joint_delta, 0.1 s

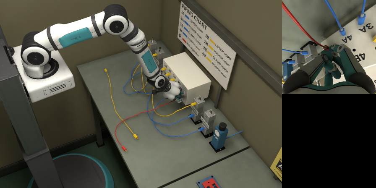R joints 21 66 94 -31 -20 17, 702 -196 97, 63 -5 -78, 77 -6 63, 24, tips 0 32 90, 10 -2 145, -3 -11 124, 9 -14 107, -10 -2 145. Torso joints 940. Base. Camera -77 -1137 1398, 34 60 -73, 87 -49 0

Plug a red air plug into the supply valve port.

R499502489490507512506t500496510i487502493m491495487r504498487l514502492 B500500500
